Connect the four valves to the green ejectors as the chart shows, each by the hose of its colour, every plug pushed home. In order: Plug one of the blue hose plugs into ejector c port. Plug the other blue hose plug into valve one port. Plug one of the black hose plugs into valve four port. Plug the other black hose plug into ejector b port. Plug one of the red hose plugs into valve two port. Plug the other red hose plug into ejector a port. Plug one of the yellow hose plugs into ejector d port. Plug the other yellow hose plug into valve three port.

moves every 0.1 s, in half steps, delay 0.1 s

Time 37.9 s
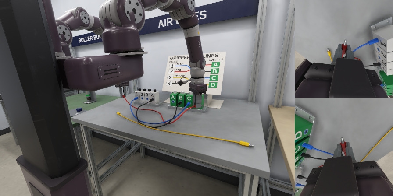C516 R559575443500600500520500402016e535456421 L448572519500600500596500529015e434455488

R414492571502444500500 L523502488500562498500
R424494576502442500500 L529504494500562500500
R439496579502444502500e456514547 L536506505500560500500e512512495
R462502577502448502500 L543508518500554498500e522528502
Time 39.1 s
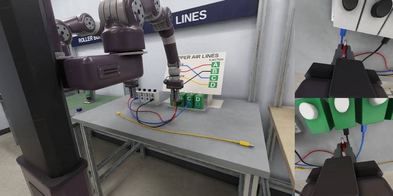C516 R538576476501600502584500446016e517463438 L465576524501600501584500445015e443464486

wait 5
L500498498
hold
hold
R492504503 L508502495
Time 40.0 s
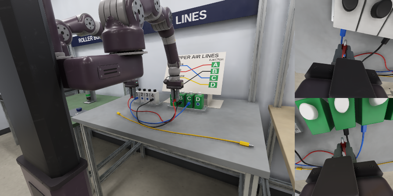C516 R538576476501600501584500446016e517463438 L465576524501600501584500445015e443464486

R483512513498500500500 L519510493
R474520520 L531518492502502500500
R472526526500502500500 L537522491
R476524526 L533520493
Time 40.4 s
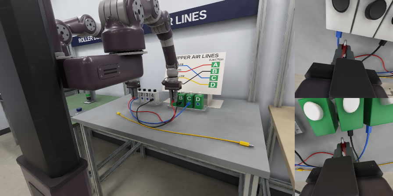C516 R535579479501600500584499446016e515467439 L469578523500600501583500445015e446467485

R482520523 L526516496
R493512517 L520510504
R501506514 L513506507
R505500512500500500500 L509500509
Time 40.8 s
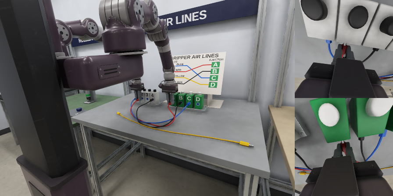C516 R531584485501600500583499445016e512474441 L476582523500600501583500445015e449473483

R507498513 L509498511
R507498511 L509498511
R509498511 L507498513
R507498509 L507496511
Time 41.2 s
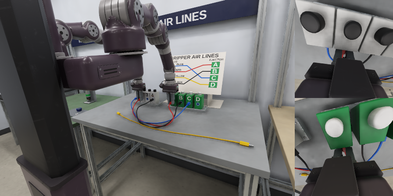C516 R533584488500600500583499445016e512478441 L478583525500600501583500445015e449477484

R507498511 L509498511502500498500
hold
hold
hold
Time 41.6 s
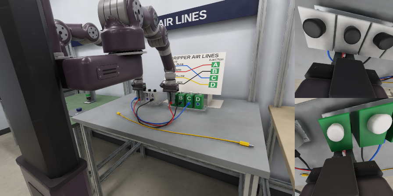C516 R534584489500600499583499445016e512481441 L478583527500600501584500445015e449480484

hold
hold
R505498506 L505496506
R509498513 L509496511
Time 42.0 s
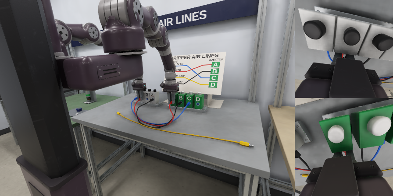C516 R534584489500600499583499445016e513481441 L478583527500600501584500445015e449480484

R511498517 L513496517
R514498521 L516498521
R514500523 L516498523
R514500523 L516498521
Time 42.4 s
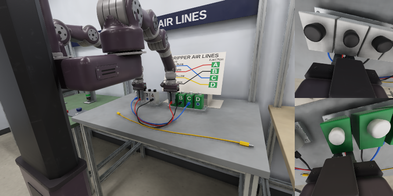C516 R534584490500600498584499445016e513486441 L479583528499600500584501445015e449484483

hold
hold
R507498511 L509498511
R503498506 L506498504
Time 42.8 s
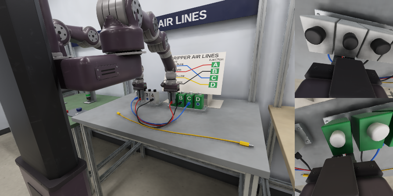C516 R535584491500600498584499445016e513487441 L479583529500600500584501445015e449485483

R500498500 L502498500
R498498496 L498498494
R497498494
hold
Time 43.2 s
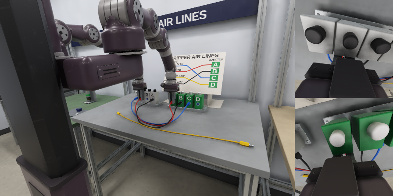C516 R535584491500600500584499445016e513483441 L479583529500600502584500445015e449481484

hold
R498498496 L500496496
R500498498500500500519 L502496498500500500519
hold
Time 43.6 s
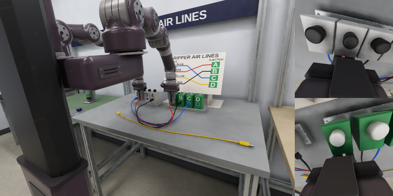C516 R535584491501600500583499445016e513482441 L479583529501600502584500445015e449480484

hold
hold
R498498498
hold
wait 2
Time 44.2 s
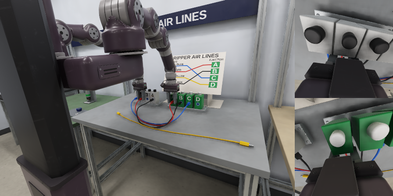C516 R535584491501600500583499445035e513482441 L480583529501600502584500445034e449481484

R498490496 L498490496
R498478494 L497478494
R497464488 L491462487
R498454474500502500500 L484450479
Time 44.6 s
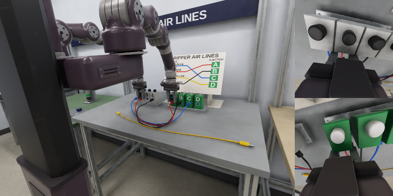C516 R535581490501600500583499445035e513479441 L479580528501600502584500445034e449478484

R506456452500506502500 L471446463500496500500
R516466429500508502500 L456448444500494500500
R528484408500512500500 L446456429498492502500
R539498393498518500500 L438464423496490502500
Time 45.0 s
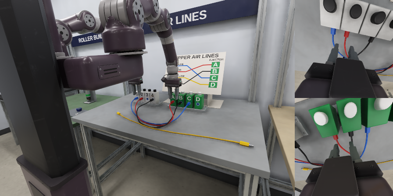C516 R537573478500600501581500441035e515464439 L472569519501600503585500448034e448459482

R548506385498524502500 L440472427496486502500
R552508386500530500500 L447478435498480502500
R553510386498538500500 L462486453498472502500
R555510386498548500500 L476490472498462502500
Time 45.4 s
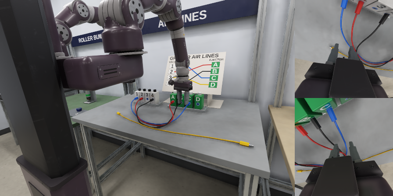C516 R547575454500600501567501426035e525455429 L460564504501600501591500459034e443445478

R559510386498558500500 L487494487498454502500
R563508389498564500500 L495498494498452502500
R563510389498564500500 L498500496498450500500
R561510389498564500500 L498500498500450500500
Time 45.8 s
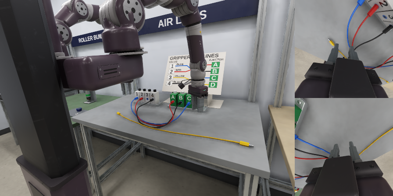C516 R559577429500600501529501404035e538454416 L458563502500600500600500493034e442442477

R561508387498566500500 L491506491500450500500
R561508387500564498500 L483518483500450500500
R559508388498562498500 L471534467500452500500
R557508392498562500500 L460550455500454500500
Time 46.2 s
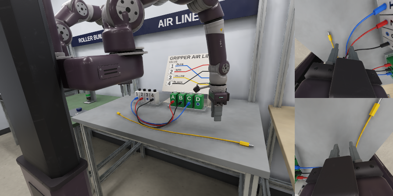C516 R572579405499600501481501402035e549456398 L456566499500600500595500531034e442444478

R554508402498556498500 L454558450502458500500
R545506413498548498500 L454556450502464500500
R533502437498534498500 L463542461500474500500
R519502461498522500500 L476526476500484500500
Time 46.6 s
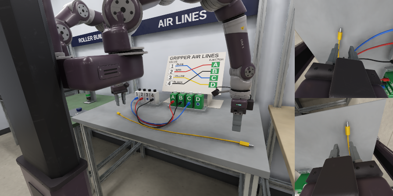C516 R583581385500600501445500416035e555459382 L447579488500600500581500558034e441452479

R507500483 L487512489500492500500
R500498494 L494502496
hold
L498498500
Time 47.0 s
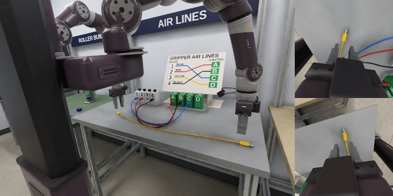C516 R585581381499600500440500420035e556460378 L445581487500600500578500562034e441455480

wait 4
R498498500
L496500502
hold
hold
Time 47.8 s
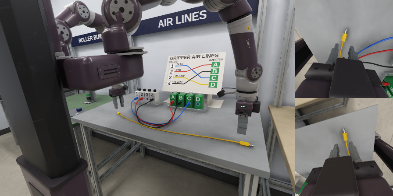C516 R585581381500600500440500420035e556460378 L445581487500600500578500562034e441455480

hold
R498508496 L494508503500502500500
R501522492 L489522507500504500500
R501536488 L487536511500506498500e494536522
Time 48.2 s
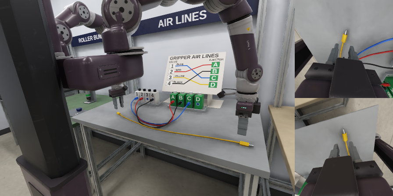C516 R585583381499600500440500420035e557461378 L444583488500600500579500561034e441456480

R503544488e504524498 L485542515502506498500e494542526
R503542492 L487540511
R500534494 L494534505500502500500
R498524496 L496524500500502500500
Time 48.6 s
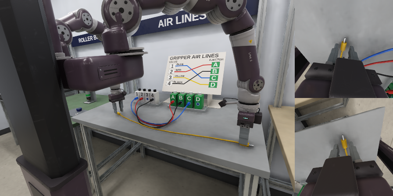C516 R586592379499600500440499420035e559470377 L442592490500600500581500559034e439464485

R496514498 L496514498
R498504500 L498506500
hold
hold
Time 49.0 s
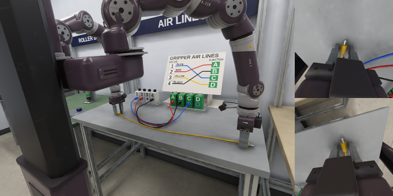C516 R586595379500600500440500420035e559474376 L442595490500600501581499558034e439468485

R498498500500500500465 L496500500500500500465
hold
L498498498
hold
hold
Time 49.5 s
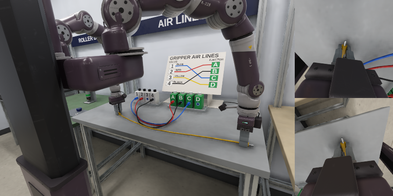C516 R586596379499600500440500420016e559474376 L442595490500600501581500558015e439468485

hold
R496490500 L498492500
R496480502 L498482498
R493468507500496500500 L502466498500504500500
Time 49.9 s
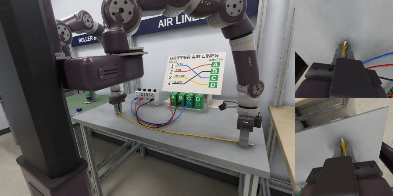C516 R586594379500600500440500420016e559473376 L442594490500600501581500558015e439468485

R491456517500490500500 L506448502500510500500
R487450537500478500500 L509428511500520500500
R485448557500464500500 L514414519498532500500
R484450575500452500500 L520408528498542500500
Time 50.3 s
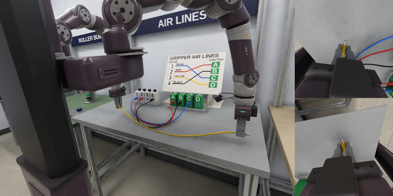C516 R584585385500600500451500413016e558464380 L444581491500600501587499548015e439457483

R483454587500444502500 L525410534498550500500
R482466593500440502500 L529434533498550500500
R482476593502438500500 L532462529498546500500
R482486593502436500500 L534492527500544500500
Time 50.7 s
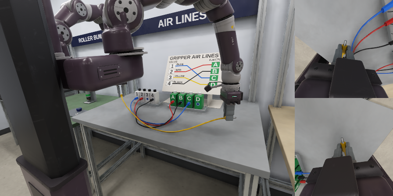C516 R581577404500600499491499400016e553457393 L450564498500600500599500515015e439441479

R482494595502436500500 L536514523500540500500
R480498595502436500500 L536524521500538500500
R480498593502436500500 L538526523502538498500
R480498597502436500500 L544526530502540498500
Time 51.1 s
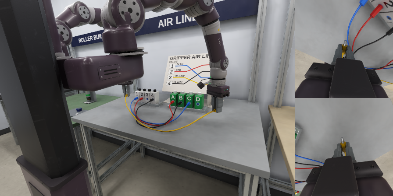C516 R578576424500600500539500408016e548457406 L458568504499600500599501484015e443446480

R478498599502438500500 L551526536502540498500
R480498595502444498500 L555526545502540498500
R481498585502452498500 L552522546502536498500
R485498563502466500500 L541516537502526498500
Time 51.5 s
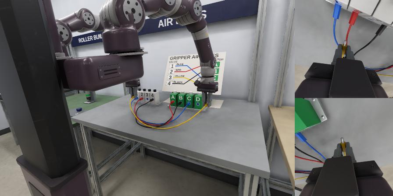C516 R574576445500600500575500434016e542462417 L470574512500600500589501455015e448456481

R491498539502478500500 L526508524502518498500
R495498518 L511502511
hold
L498498498500500498500
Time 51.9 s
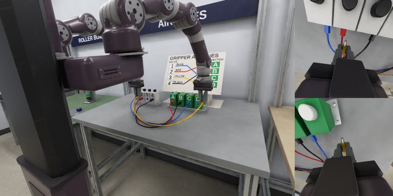C516 R573576453500600501584500445016e539465422 L475576517500600501584501445015e450463482

hold
hold
hold
hold
R490504505 L506504497
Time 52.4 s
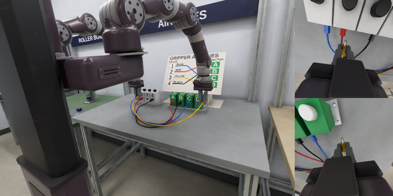C516 R573576453500600501584500445016e539465422 L475576517501600501584500445015e450463482

R481510512 L518510495
R474518520 L529516494
R470524528500498500500 L537520495
R474524526 L534520497
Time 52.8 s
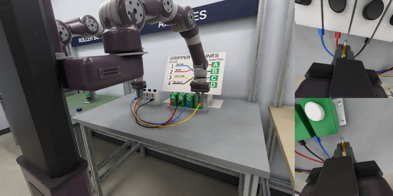C516 R569579457500600501584500445016e537468424 L480579516501600501584500445015e452467481

R480520522500500500500 L526518498
R491512517 L518510503
R499504514 L511506507
R503500512 L509502509502500500500
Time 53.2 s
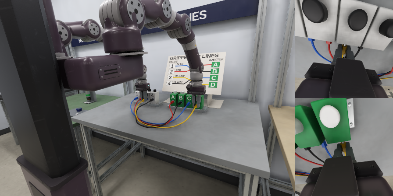C516 R566584462500600500584500446016e535474427 L486582517501600501584500445015e455474479

R505500512 L507498511
R507498513 L507496513
R507496513 L505498512
R507496511 L505498510
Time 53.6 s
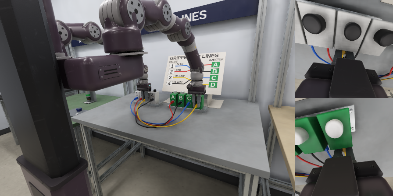C516 R568584465500600500584500446016e534477428 L488583520500600501584501445015e455478479

R505496510 L507496511
R505496508 L505496508
hold
hold
